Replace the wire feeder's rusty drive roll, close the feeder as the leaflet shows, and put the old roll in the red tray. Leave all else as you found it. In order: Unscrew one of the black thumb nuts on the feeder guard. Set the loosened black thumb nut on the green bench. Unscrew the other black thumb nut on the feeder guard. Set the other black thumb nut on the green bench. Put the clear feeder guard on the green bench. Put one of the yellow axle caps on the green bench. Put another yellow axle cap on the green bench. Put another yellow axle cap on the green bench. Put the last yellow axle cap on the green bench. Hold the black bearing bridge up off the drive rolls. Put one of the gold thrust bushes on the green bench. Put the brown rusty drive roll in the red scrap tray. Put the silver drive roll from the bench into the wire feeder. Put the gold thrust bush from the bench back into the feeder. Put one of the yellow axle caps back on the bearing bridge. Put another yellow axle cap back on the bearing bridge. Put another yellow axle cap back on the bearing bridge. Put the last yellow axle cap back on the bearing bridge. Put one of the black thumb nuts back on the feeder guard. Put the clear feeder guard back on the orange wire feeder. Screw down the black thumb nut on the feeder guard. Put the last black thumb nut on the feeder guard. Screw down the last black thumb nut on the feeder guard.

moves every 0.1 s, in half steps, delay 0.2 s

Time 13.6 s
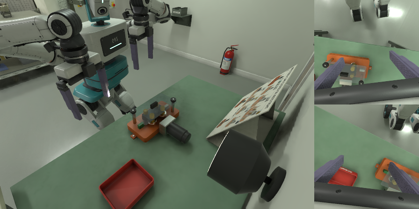C540 R436593355501600501547499588128e366536365 L478582431499600501541500591128e505542499

hold
B500500498
B500500492
B500500484
B500500475
B500500467
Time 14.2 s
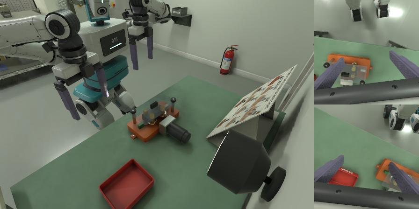C540 R433593355501600501549499587128e363536366 L477582430499600501544500590128e505542497

R498500500 B500500460
L498500498 B500500454
R498500498 B500500447
B500500441
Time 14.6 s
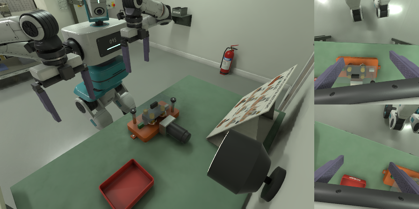C540 R416593353501600501559499581128e348536372 L469582422499600501554500584128e505542485

B500500436
B500500431
B500500427
B500500424
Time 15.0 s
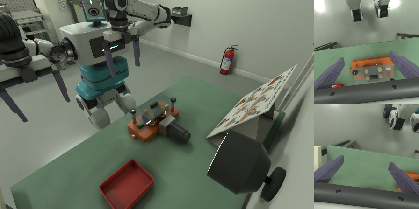C540 R389593353502600500574499568128e326536385 L454582410499600501570500572128e502542465

B500500422
B500500421
R498500502 B500500420
B500500420
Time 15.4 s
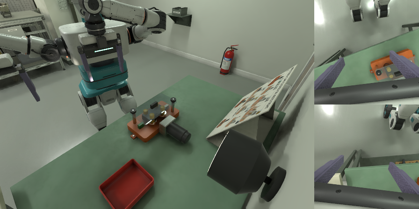C540 R357593361502600500588498548128e304536407 L434582401499600502585500553128e494542443

R500500500 B500500420
B500500422
B500500425
B500500429
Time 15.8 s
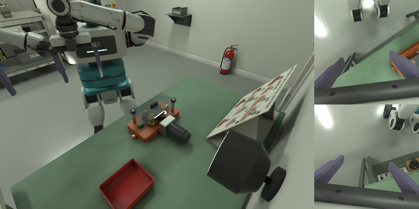C540 R327593377502600500597498525128e287536435 L412582396500600502595500530128e480542422

B500500433
B500500438
B500500443
B500500449
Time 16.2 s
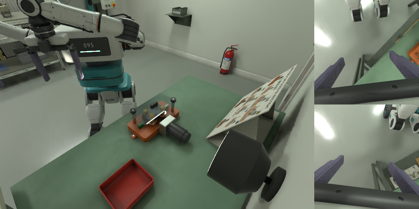C540 R305593396502600499600498504128e278536461 L392582397500600502600500510128e464542408

B500500456
B500500463
R502500498 B500500471
L502500500 B500500479
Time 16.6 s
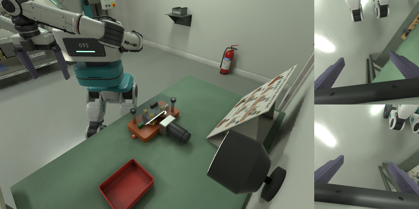C540 R293593411501600499599499490128e276536479 L380582400500600502600500496128e452542401

B500500486
hold
B507500499
R502500498 B519500501
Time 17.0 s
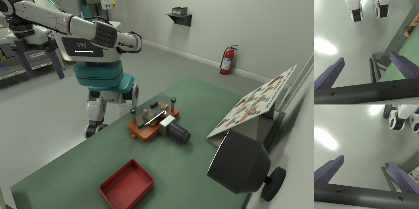C540 R290593416501600499599499485128e276536485 L376582401500600501600500491128e448542399

B534500500
R499502496 B545500500
B553500500
B558500500
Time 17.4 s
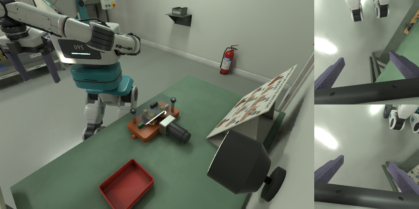C540 R288593403501600499599499485128e274536472 L374582388500600501600500491128e447542385

B558500500
B553500501
B545500501
B535500500
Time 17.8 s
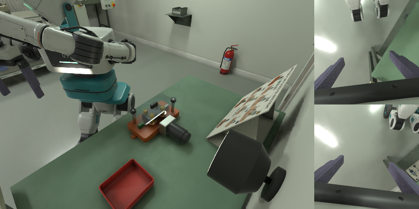C540 R285593377501600499599499485128e271536446 L371582363500600502600500491128e444542360

B522500500
hold
B499500505
B498500512
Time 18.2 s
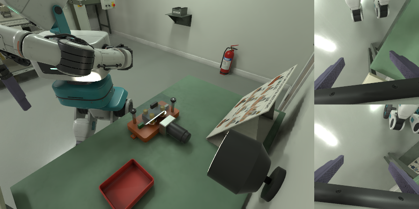C540 R284593366501600500599499486128e270536435 L370582352500600502600500491128e443542350

L502500498 B500500521
B501500529
R502500500 B501500536
R502500500 B500500543
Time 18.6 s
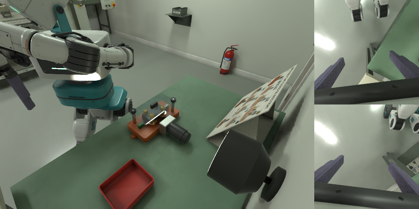C540 R289593360501600499600499492128e270536428 L375582351500600502600500497128e448542353

R502500498 L502500500 B500500550
B500500556
B501500562
B500500567
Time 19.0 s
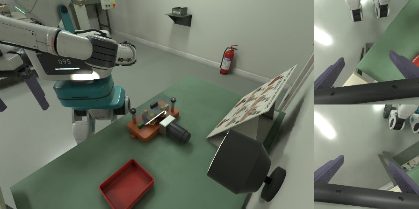C540 R302593344501600499600499507128e274535408 L389582348500600502599500513128e461542361

B500500571
B500500574
R502500500 B500500577
B500500579
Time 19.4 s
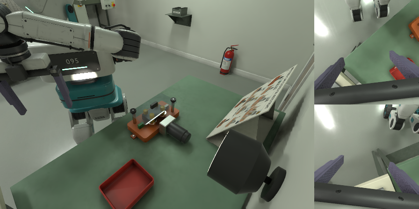C540 R326593325501600500596499528128e284535382 L409582348500600502594500534128e477542376

B500500580
B500500581
B500500580
B500500578
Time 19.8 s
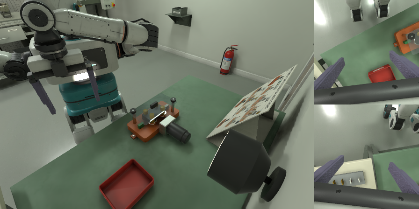C540 R357593310501600500586499551128e302535355 L432582353499600501583500556128e490542398

B500500576
B500500573
B500500569
B500500565
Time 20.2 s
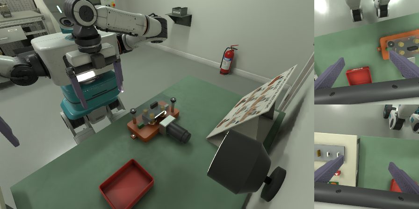C540 R388593304501600501571499570128e325535334 L451582364499600501567500574128e497542420

B500500559
B500500553
R498500498 B500500547
B500500540
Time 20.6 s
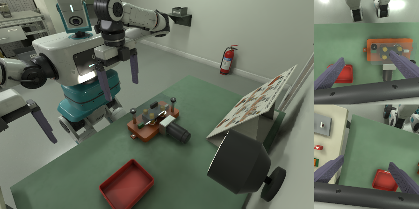C540 R414593304501600501557499582128e346535322 L465582375499600501552500585128e499542439

B500500533
B500500525
R498500500 B500500517
L498500498 B500500509
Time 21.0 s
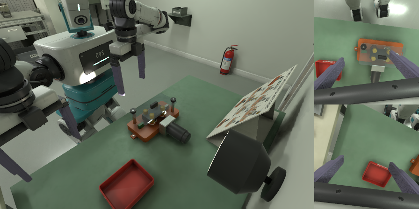C540 R428593306501600501548499588128e358535317 L471582382499600501543500590128e499542449

hold
hold
hold
hold
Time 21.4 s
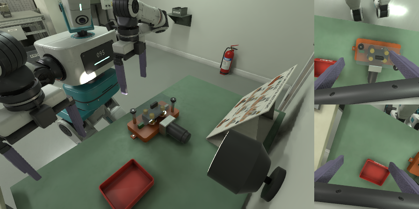C540 R430593307501600501547499588128e360536316 L472582383499600501541500591128e498542451

L507502503500502500460
L515506505500504500460e505494513
L528510509500506500460e507486525
L539512513500506500500e510486531
L551518519500510500500e514486538
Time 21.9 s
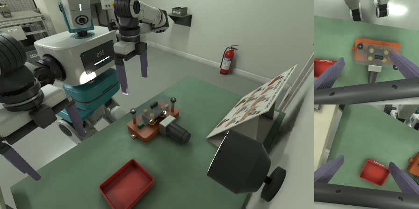C540 R430593307501600501547499588128e360536316 L474583384499600501543500590128e499541453

L559524521500512500460e514488542
L566526526500514500460e518502541
L571526529500516500460
L575528528500516500460
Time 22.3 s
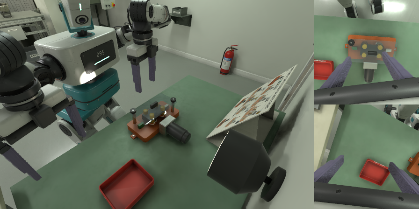C540 R430593307501600501547499588128e360536316 L486587388499600501550500586088e503539462

L577530528500516500466
L576534526500516498500
L572536525500516498500
L554540518500512500500
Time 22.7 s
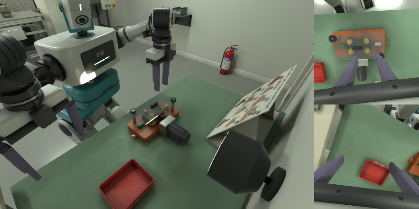C540 R430593307501600501547499588128e360536316 L503594395498600501561500579048e508546470

L535546511
L516544507
L505534503
L500520500
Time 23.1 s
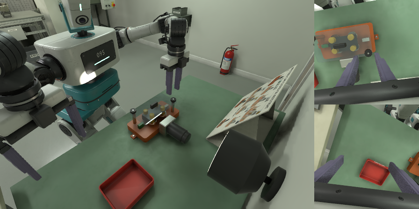C540 R430593307501600501547499588128e360536316 L513603399498600501566501575046e511551473

L500510500
hold
hold
hold
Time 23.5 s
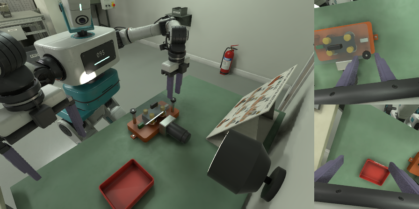C540 R430593307501600501547499588128e360536316 L513607399498600501566500575046e511553474

L500504502500502500492
L500508502500506500500
L498514500500510500500
L498520500500514500500
L500524500500518500500
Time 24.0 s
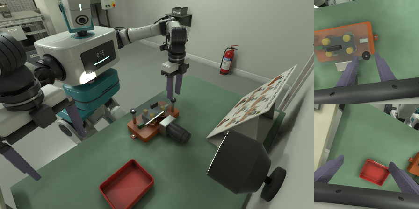C540 R430593307501600501547499588128e360536316 L513608399499600501569500573046e512554474

L500524498500520500500
L500520498500516500500
L500516500500512500500
L502510500500508498500
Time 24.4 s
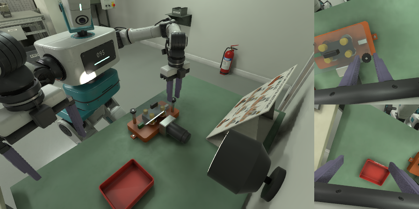C540 R430593307501600501547499588128e360536316 L513614399499600501578500563038e512557474

hold
L500500498
hold
L500500500
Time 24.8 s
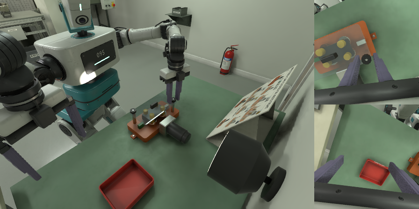C540 R430593307501600501547499588128e360536316 L513615399500600501581500559038e513557474

hold
L500500500500500500495
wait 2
L500500500500500500495
hold
